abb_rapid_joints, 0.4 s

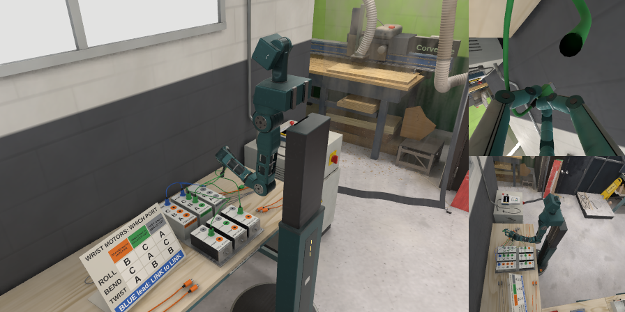R joints 0 -4 118 -43 -90 5, 495 -159 280, 79 -57 -22, 49 39 78, 15, tips 0 -18 153, -9 -5 138, -17 10 153. Torso joints 839. Base. Camera -713 1184 1252, 56 -67 -48, -78 -63 -2
MoveAbsJ [-0.1,-3.7,117.6,-43.4,-90.2,5.1], vmax, fine, tool0;
g_MoveTo 15.2;
Set_thumb [0.0,-18.3,152.8];
Set_index [-8.6,-5.0,138.2];
Set_middle [-16.8,9.7,153.0];
Set_torso [839.4];
Set_base [0.0,0.0,0.0];

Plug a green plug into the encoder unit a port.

MoveAbsJ [1.9,-2.9,117.6,-42.6,-89.6,3.3], vmax, fine, tool0;
g_MoveTo 0.0;
Set_thumb [0.0,6.2,139.1];
Set_index [-8.4,-4.5,137.4];
Set_middle [14.1,-8.2,132.0];
Set_base [-0.1,0.0,0.0];
